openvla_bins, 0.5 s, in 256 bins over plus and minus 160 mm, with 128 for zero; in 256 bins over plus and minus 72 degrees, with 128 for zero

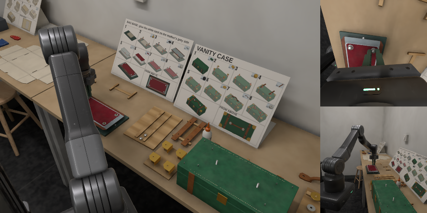R -338 -52 1301, 0 77 64, 44 -57 69, 12. Base. Camera 834, 0 -77 -64

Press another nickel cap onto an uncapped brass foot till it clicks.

128 133 132 128 128 128 0 128 128 128
